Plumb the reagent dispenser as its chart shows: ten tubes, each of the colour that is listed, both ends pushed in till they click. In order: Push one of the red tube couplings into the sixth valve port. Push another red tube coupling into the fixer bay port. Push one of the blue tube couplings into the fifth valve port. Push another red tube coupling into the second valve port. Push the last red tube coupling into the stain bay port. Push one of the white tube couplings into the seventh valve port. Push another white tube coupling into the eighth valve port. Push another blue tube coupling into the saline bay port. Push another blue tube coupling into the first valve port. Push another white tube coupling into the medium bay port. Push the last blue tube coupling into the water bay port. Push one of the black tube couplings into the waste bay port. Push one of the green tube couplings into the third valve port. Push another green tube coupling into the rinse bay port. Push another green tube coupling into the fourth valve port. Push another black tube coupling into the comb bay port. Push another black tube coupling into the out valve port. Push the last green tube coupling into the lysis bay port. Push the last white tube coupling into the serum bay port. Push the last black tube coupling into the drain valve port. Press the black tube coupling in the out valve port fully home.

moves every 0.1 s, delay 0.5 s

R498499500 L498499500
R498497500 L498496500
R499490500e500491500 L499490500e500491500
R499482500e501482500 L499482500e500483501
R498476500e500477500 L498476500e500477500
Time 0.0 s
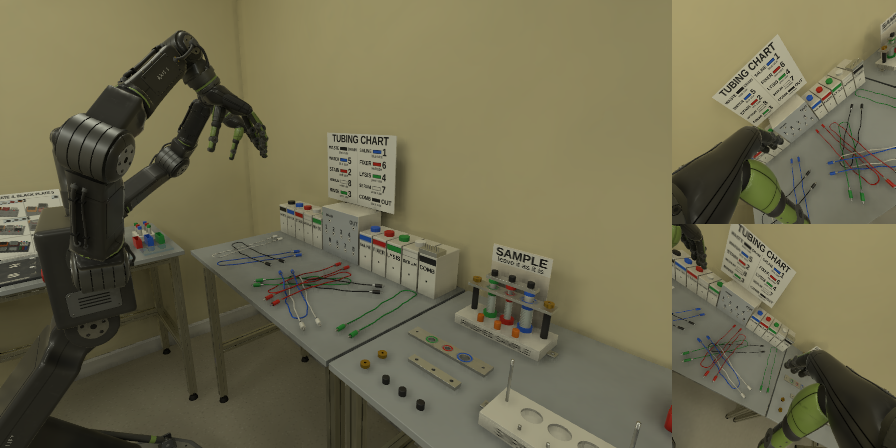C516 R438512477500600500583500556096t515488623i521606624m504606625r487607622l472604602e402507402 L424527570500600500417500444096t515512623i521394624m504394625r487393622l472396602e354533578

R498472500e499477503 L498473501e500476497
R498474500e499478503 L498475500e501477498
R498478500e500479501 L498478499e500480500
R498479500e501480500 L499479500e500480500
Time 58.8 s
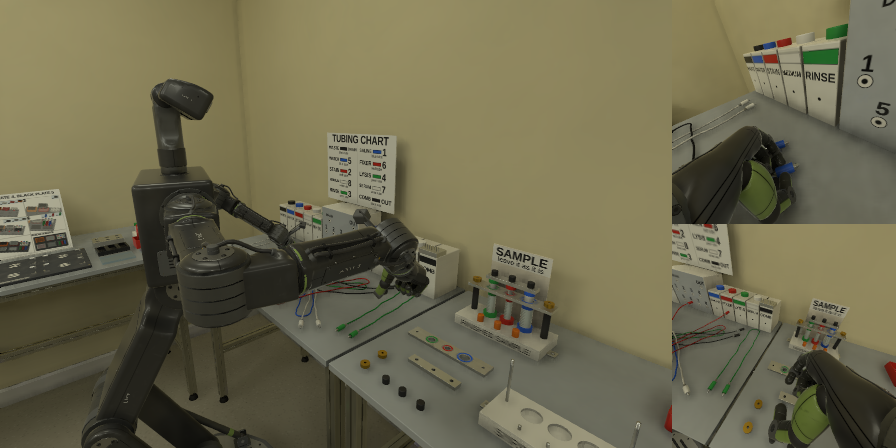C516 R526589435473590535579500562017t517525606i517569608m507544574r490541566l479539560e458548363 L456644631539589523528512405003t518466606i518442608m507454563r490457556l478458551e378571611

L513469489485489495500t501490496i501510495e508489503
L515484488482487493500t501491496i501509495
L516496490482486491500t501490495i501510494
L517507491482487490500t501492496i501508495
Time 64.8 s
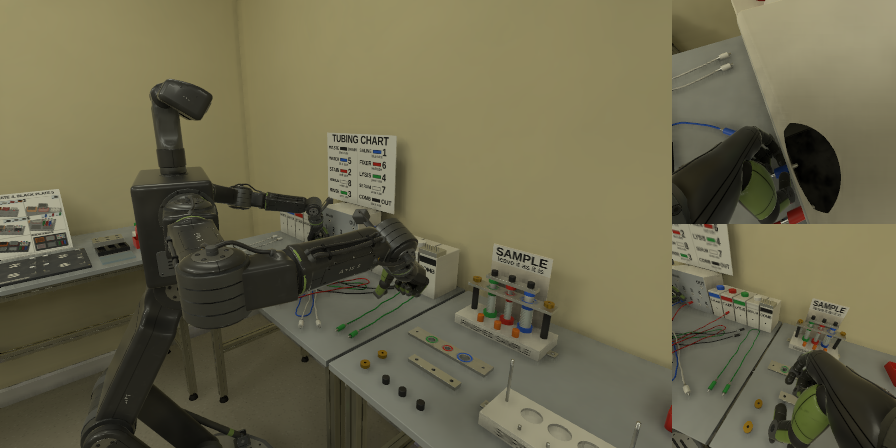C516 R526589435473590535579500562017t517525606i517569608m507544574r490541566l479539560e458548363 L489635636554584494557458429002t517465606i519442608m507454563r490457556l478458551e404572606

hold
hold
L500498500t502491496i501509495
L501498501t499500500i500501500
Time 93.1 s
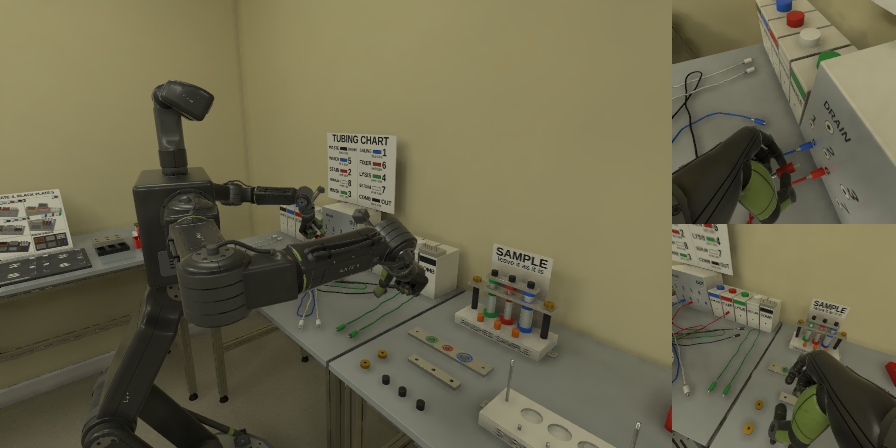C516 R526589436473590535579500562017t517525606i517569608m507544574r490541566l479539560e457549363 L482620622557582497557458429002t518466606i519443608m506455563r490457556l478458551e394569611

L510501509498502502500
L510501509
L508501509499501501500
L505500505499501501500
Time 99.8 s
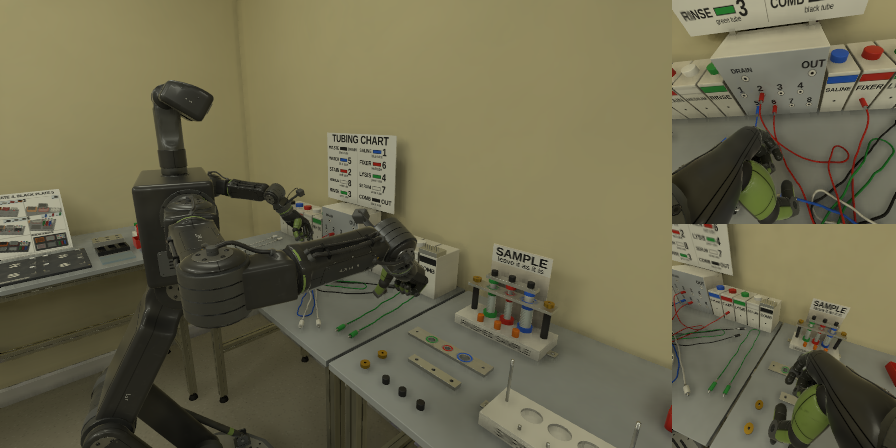C516 R526589436473590535579500562017t517525606i517569608m507544574r490541566l479539560e457549364 L467614587520589459442476422017t517476606i517431608m506457574r490460566l478460559e370560614

L491506474501525496500
L490507473501525496500e503500500
L489507472500525496500
L490506472500525496500
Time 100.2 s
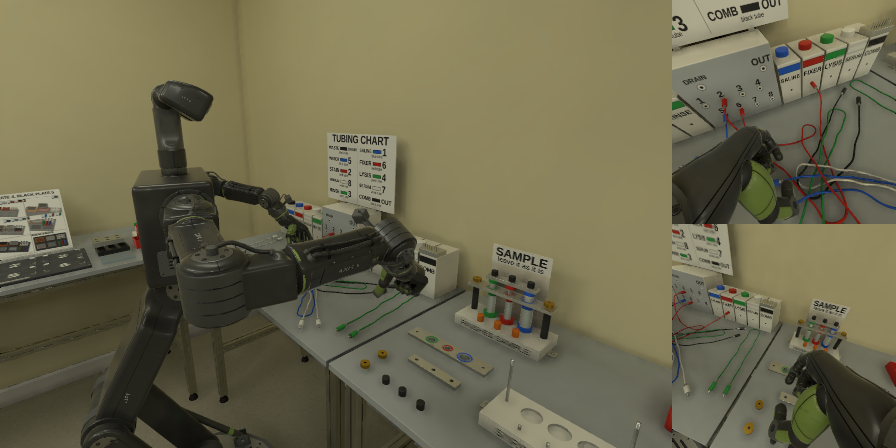C516 R526589436473590535579500562017t517525606i517569608m507544574r490541566l479539560e457549364 L463616574508589456417482448017t517476606i517431608m506457574r490460566l478460559e368561614

L490507472500525496500
L490507473499525496500
L490508473499524496500
L490509472499524496500
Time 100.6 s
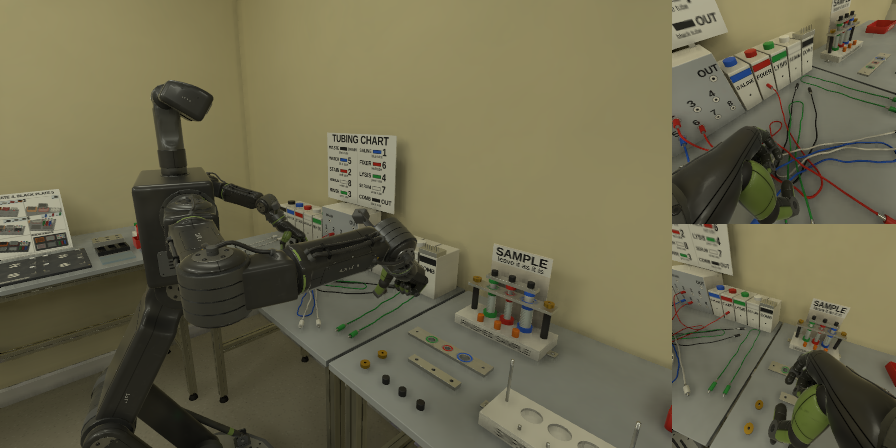C516 R526589436473590535579500562017t517525606i517569608m507544574r490541566l479539560e457549364 L459619562496590456402488482017t517476606i517431608m506457574r490460566l478460559e369561614

L491509471498525496500
L491510471498525497500
L490513472498522497500
L490515472498518498500
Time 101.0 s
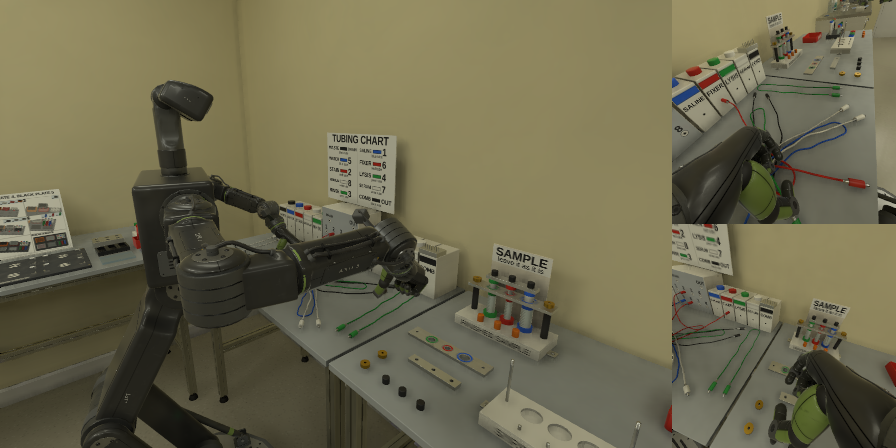C516 R526589436473590535579500562017t517525606i517569608m507544574r490541566l479539560e457549364 L455623550486590459402493519017t517476606i517431608m506457574r490460566l478460559e373564613

L492515479499510499500
L493513487
L495507494
hold
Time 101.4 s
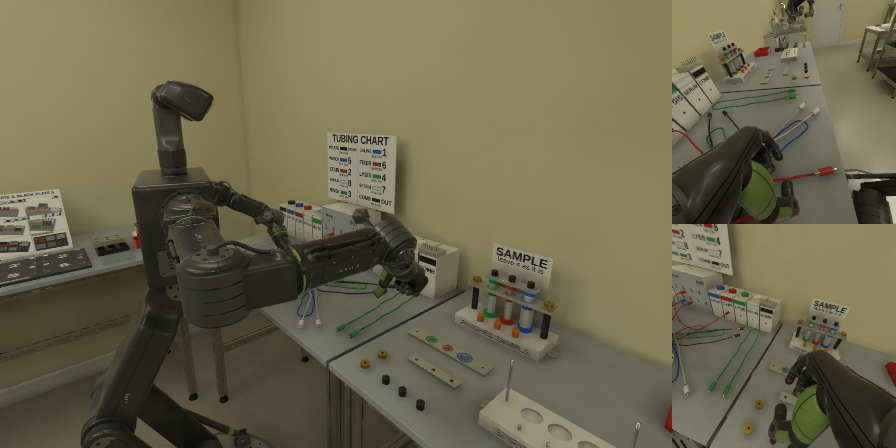C516 R526589436473590535579500562017t517525606i517569608m507544574r490541566l479539560e457549364 L451628537476590464415499553017t517476606i517431608m506457574r490460566l478460559e381571612

hold
hold
hold
hold
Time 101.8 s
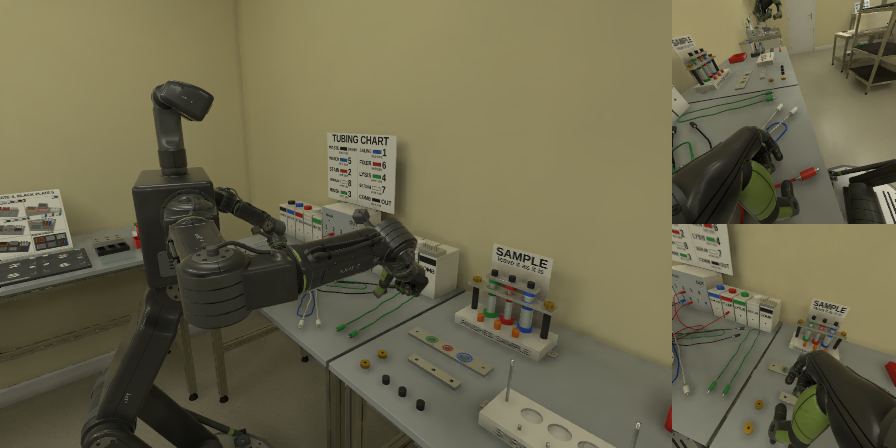C516 R526589436473590535579500562017t517525606i517569608m507544574r490541566l479539560e457549364 L448634531473590465420500560017t517476606i517431608m506457574r490460566l478460559e385575610

L500499501
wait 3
L492511492e502502499
L487522485e502509496
L488523486
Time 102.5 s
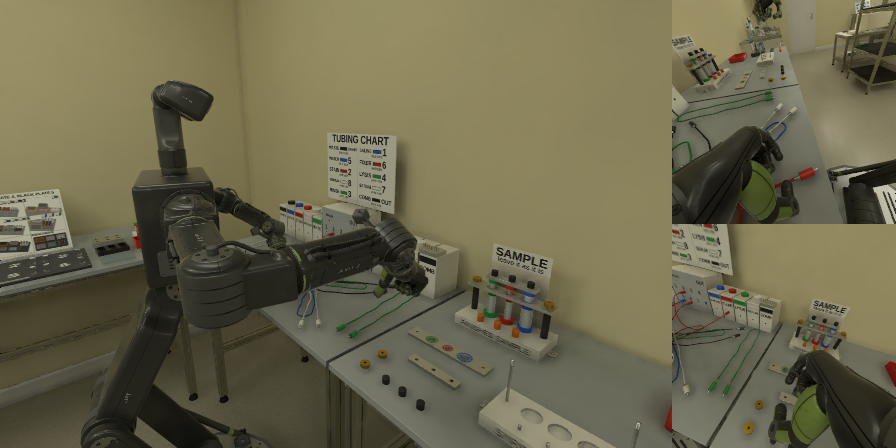C516 R526589436473590535579500562017t517525606i517569608m507544574r490541566l479539560e457549364 L448634531474590465420500560017t517476606i517431608m506457574r490460566l478460559e385575610

L492518491
L494512495
L496508498
L497503500
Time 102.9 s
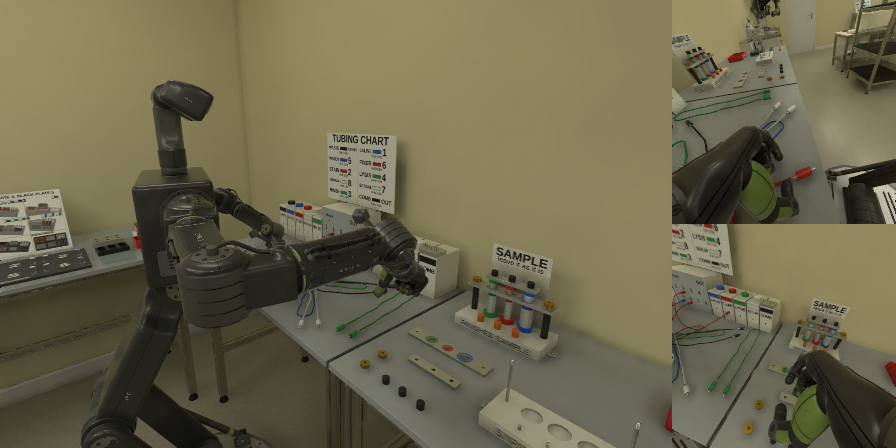C516 R526589436473590535579500562017t517525606i517569608m507544574r490541566l479539560e457549364 L446638528474590465420500560017t517476606i517431608m506457574r490460566l478460559e386577610

hold
hold
L499500500
hold
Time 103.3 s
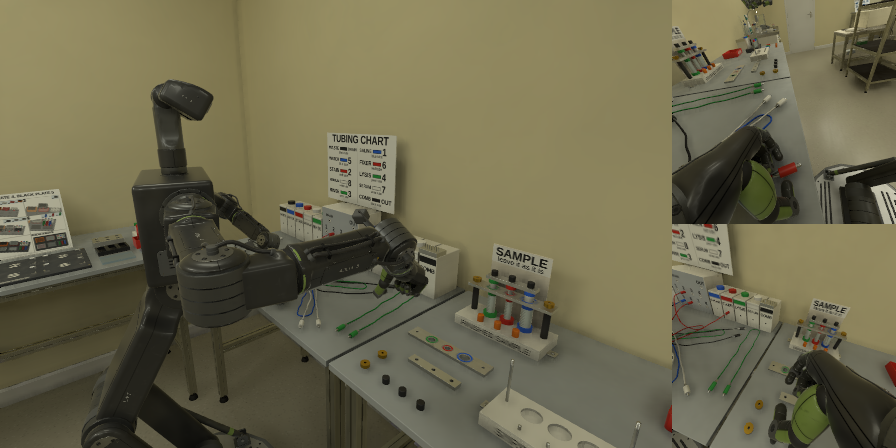C516 R526589436473590535579500562017t517525606i517569608m507544574r490541566l479539560e457548364 L444645525474590465420500560017t517476606i517431608m506457574r490460566l478460559e386580608

Li500499500
Lt501500501
Lt501495500i501505500
hold
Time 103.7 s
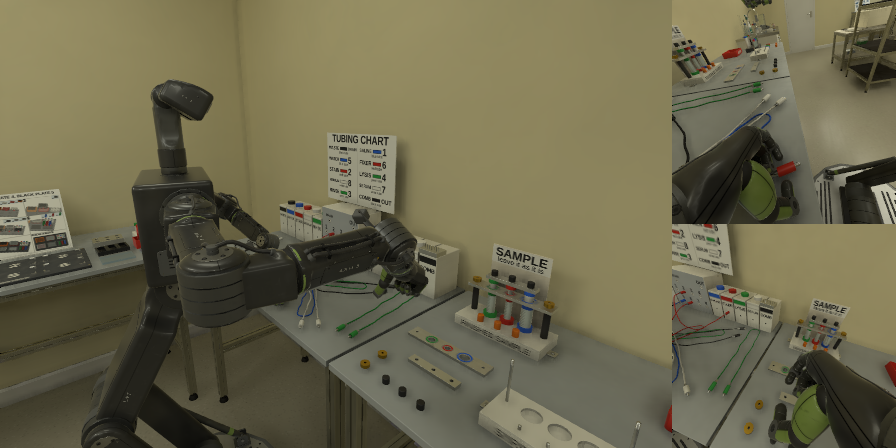C516 R526589436473590535579500562017t517525606i517569608m507544574r490541566l479539560e457548364 L443645525474590465420500560017t517476606i517431608m506457574r490460566l478460559e385580608

hold
L499499501i500505500
Lt499499500i500505500
L499498501t499498500i500505500
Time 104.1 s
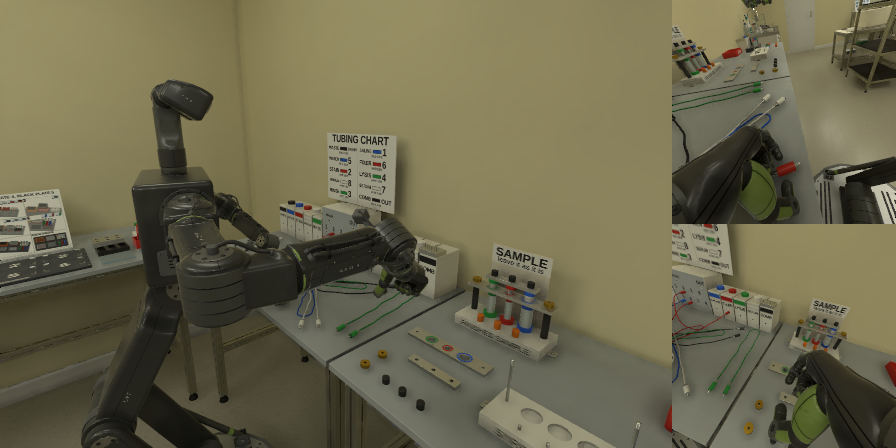C516 R526589436473590535579500562017t517525606i517569608m507544574r490541566l479539560e457548364 L443645525474590465420500560016t517475606i517432608m506457574r490460566l478460559e386581608

Lt500497500i501505500
Lt500496500i500505500
Lt500496500i500505500
Lt500499499i500502499
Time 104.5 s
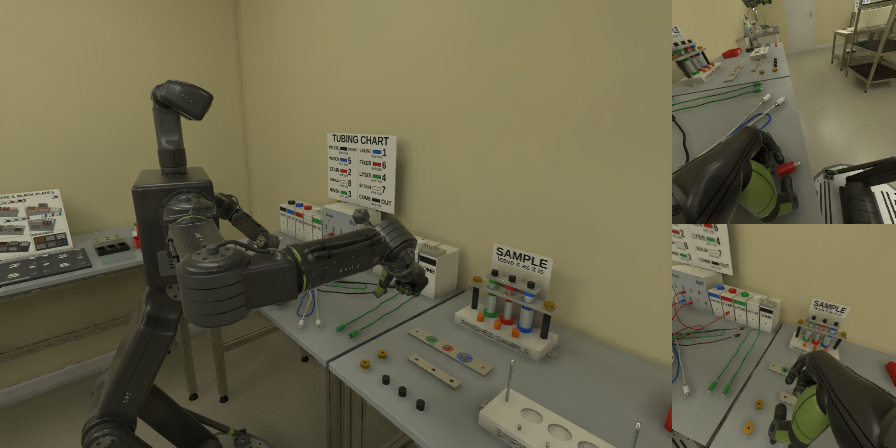C516 R526589436473590535579500562017t517525606i517569608m507544574r490541566l479539560e457548364 L443645525474590465420500560008t518470606i518439608m506457574r490460566l478460559e386580608

Lt501495497i501505496m500500498r500500498l501500498
Lt501490495i502509494m500500497r500500497
Lm500500497r500500497l501500497
Lt501490495i502511494m500500497r500500497
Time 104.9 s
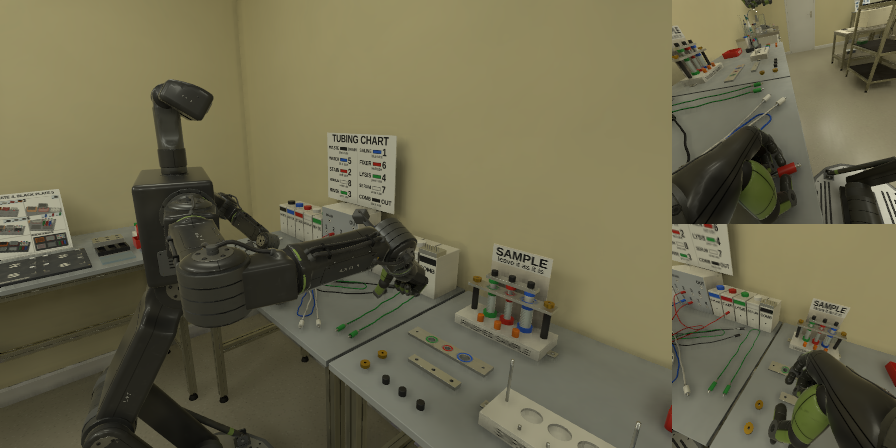C516 R526589436473590535579500562017t517525606i517569608m507544574r490541566l479539560e457548364 L443644525474590465420500560003t517468607i518443609m506457574r490460566l478460559e385580608

Lm500500497r500500497l500500498
L498494500t502486493i503514492m500500497r500500497l500500498
L498484501t502485492i503515491m500500497r500500497l500499498
L498472510500499500500t502484491i504516490m500500497r500499497l500499498
